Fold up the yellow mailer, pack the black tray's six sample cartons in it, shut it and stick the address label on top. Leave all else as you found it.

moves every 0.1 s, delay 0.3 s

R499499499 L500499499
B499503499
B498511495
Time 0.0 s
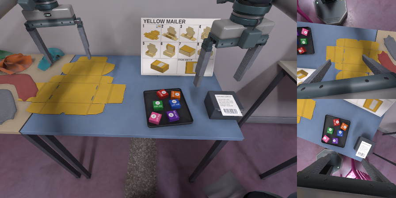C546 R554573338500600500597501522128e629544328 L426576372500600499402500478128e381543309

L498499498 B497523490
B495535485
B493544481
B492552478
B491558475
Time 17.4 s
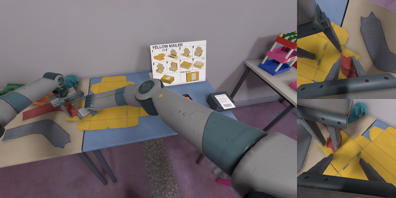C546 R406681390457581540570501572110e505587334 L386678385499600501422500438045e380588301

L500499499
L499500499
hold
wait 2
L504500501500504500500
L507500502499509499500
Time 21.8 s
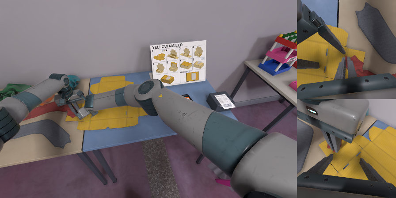C546 R406681390456580540569501572110e505587334 L390682387501600498409500459009e387590306

L499496498
L499494498
L499492498
L500490499
L500489500
L500487500
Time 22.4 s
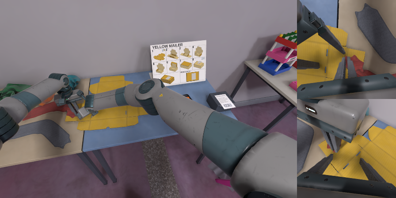C546 R406681390456580540569502573110e505587334 L390682387501600498409500459008e387590305

L501486500
R502498499500500500500 L501498499500500500500
L501501499500499500500
hold
R501500498
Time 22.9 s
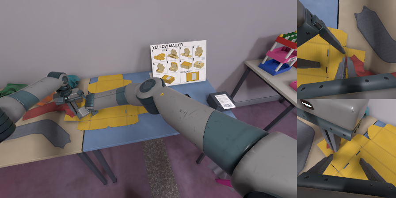C546 R406680390455580539568503573110e507586335 L390679386501600498409500459008e386589305

hold
L502499499
hold
hold
hold
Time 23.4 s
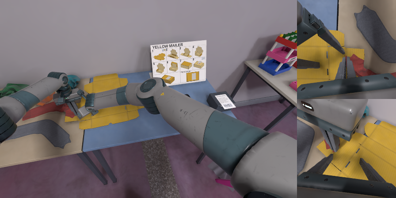C547 R406680390455580539569503573109e507586334 L390680386501600497409500459005e386589305

R503493498 L502499500501498500500
R505488499
R511488502501499500500 L502500500
R519492505501498499500 L501501500501498500500
R525496507501497499500
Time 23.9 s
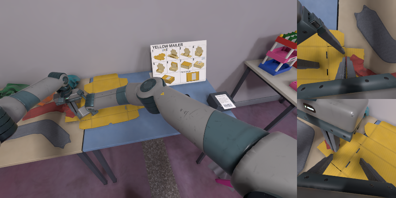C547 R406679389455580539569503573110e508585335 L390680386501600497409500458005e387589305

R528498509500497499500 L501501500
R529499509500497499500e521495512
R529500508500496499500e521494511
R526502507
R522505506500498499500
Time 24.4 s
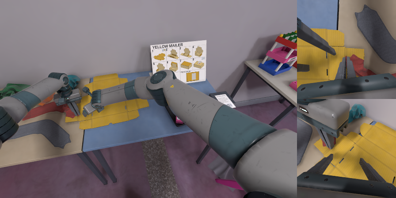C547 R416677393455580539566501575110e517582341 L390681386501600497409500458005e387590305

R513509503
R507512502
R503512500
R502510499
hold
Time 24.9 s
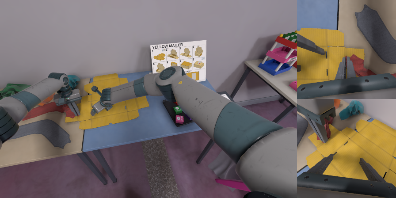C547 R423680396455581537563500577110e523582344 L390681386501600497409500458005e387590305

hold
hold
R502507498500500499500
hold
L502499499
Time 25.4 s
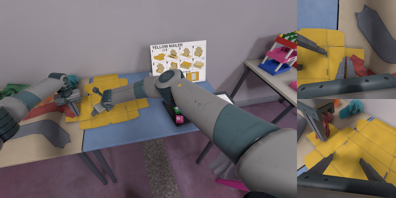C546 R423681397454581537563500577109e522584344 L390681387501600497409500458005e387590306

L502500497
L503500495
L503500493
L504500491
R502507499 L504500490
L504500490
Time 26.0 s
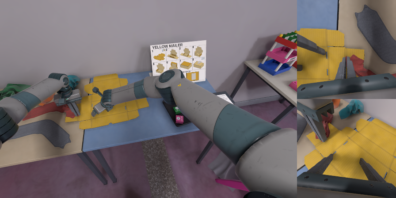C546 R423681397454581537563500577109e522584344 L390681386500600498409500458005e385590304

L504500490
L503500491
L503500491
L502500491
R502507500 L502499491
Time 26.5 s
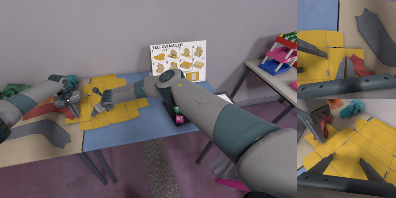C546 R423681397454581537563500578109e522584344 L391681383500600499409500457005e381591301

L502500490
L502499490
L502500490
L502500490
L502500490
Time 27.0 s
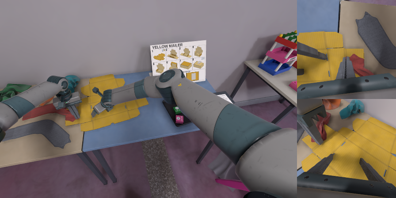C546 R423681396454581537563500578110e522584344 L392681380501600499410500457003e378591299

L502500490
L502500489
L502500489
L501500491
L500500494
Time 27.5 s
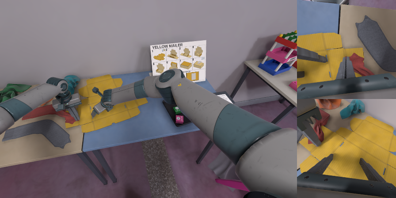C546 R423681396454581537562500578110e522584344 L393681377501600499410501457002e375591296

hold
hold
hold
hold
hold
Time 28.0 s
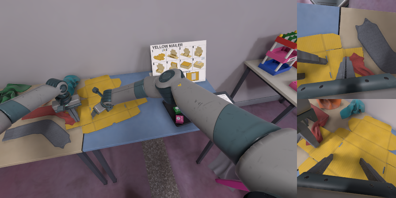C546 R423681396454581537562500578109e522584344 L393681376501600499410501457002e374591295

R503509501
R503510501
R503512501
R503514501
R503514501500501499500
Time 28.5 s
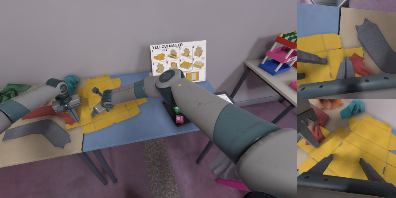C546 R423681396454581537562500578109e522584344 L393681376501600499410501457002e374591295

hold
hold
hold
hold
L499502496
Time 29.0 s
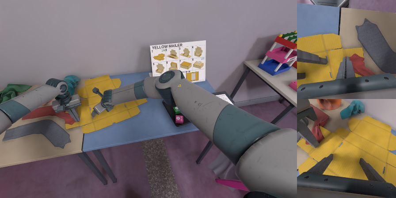C546 R423682397453580537562500578109e522584344 L393681376501600500410501457002e374591296

L497502495
L495501495
L493501494
L492502493
L491502493
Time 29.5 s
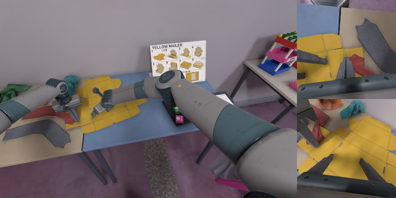C546 R422682397453580537562500578109e522584344 L393681376501600500410501457002e374591296

L490502493
L488502492
L487502492
L486502492
L487502493
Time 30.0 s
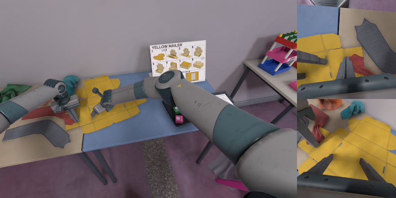C546 R422681397453580537562500579109e521585344 L392681376503600500410502457003e373592294

R499500500500500500500 L502500501500500500500
R500500500
hold
hold
hold
